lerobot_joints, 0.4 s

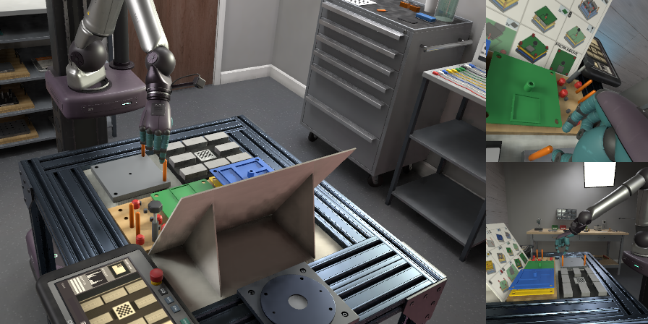R joints -35 25 -32 104 -28 23 59, 591 18 953, 6 -4 -100, 88 -46 7, 14, tips 15 26 124, 15 67 125, 6 43 74, -10 40 66, -21 39 60. Torso joints 616. Base. Camera 1597 -443 1643, -69 49 -53, 53 84 9
{"j1.pos": -34.5, "j2.pos": 24.8, "j3.pos": -32.0, "j4.pos": 103.8, "j5.pos": -28.0, "j6.pos": 22.8, "j7.pos": 59.3, "grip.pos": 14, "thumb_x.pos": 15.1, "thumb_y.pos": 26.2, "thumb_z.pos": 124.4, "index_x.pos": 15.4, "index_y.pos": 67.0, "index_z.pos": 125.1, "middle_x.pos": 5.8, "middle_y.pos": 43.2, "middle_z.pos": 73.8, "ring_x.pos": -10.2, "ring_y.pos": 40.4, "ring_z.pos": 66.2, "little_x.pos": -21.4, "little_y.pos": 38.8, "little_z.pos": 59.6, "t1.pos": 615.7, "forward.pos": 0.0, "left.pos": 0.0, "turn_left.pos": 0.0}

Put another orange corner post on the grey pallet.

{"j1.pos": -24.7, "j2.pos": 31.1, "j3.pos": -28.4, "j4.pos": 91.7, "j5.pos": -21.8, "j6.pos": 31.4, "j7.pos": 58.3, "grip.pos": 14, "thumb_x.pos": 15.0, "thumb_y.pos": 26.4, "thumb_z.pos": 124.3, "index_x.pos": 15.2, "index_y.pos": 66.9, "index_z.pos": 125.0, "middle_x.pos": 5.7, "middle_y.pos": 43.3, "middle_z.pos": 74.0, "ring_x.pos": -10.2, "ring_y.pos": 40.3, "ring_z.pos": 65.8, "little_x.pos": -21.4, "little_y.pos": 38.7, "little_z.pos": 59.7, "t1.pos": 615.0, "forward.pos": 0.0, "left.pos": 0.1, "turn_left.pos": 0.0}
